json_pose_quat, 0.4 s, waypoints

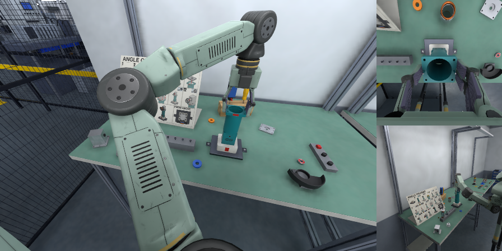R 702 43 208, -1 -1 -100, 18 -98 0, 69. Base. Head 23 39. Camera 235 34 479, 71 31 -63, 39 -92 0
{"arm": {"position": [0.702, 0.043, 0.208], "rotation": [0.002, 0.996, 0.089, -0.005], "gripper": 0.069}, "base": [0.000, 0.000, 0.000], "head": [0.405, 0.680]}

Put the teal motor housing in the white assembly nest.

{"arm": {"position": [0.702, 0.043, 0.198], "rotation": [0.001, 0.996, 0.085, 0.000], "gripper": 0.060}, "base": [-0.001, 0.000, 0.000]}
